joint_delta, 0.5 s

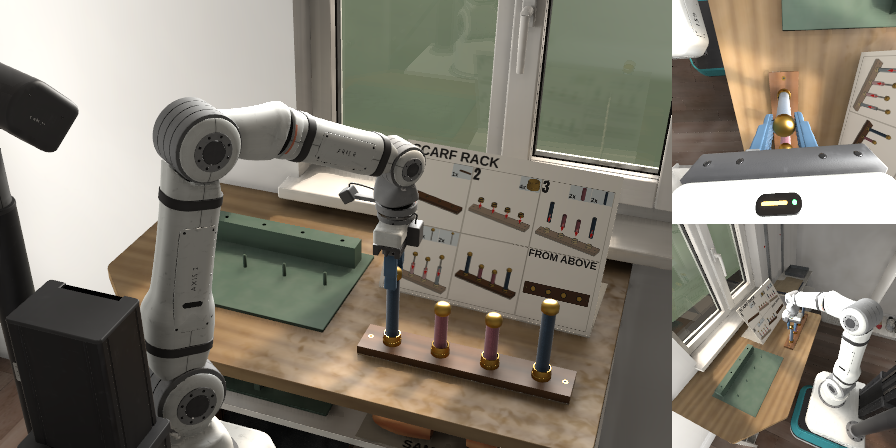R joints 35 4 112 0 64 53, 399 -237 161, 0 1 -100, 100 3 0, 29. Torso joints 331. Base. Camera -860 -609 1038, 81 31 -51, 35 -94 -1

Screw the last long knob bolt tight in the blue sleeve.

R501498502503496950495 B500500500
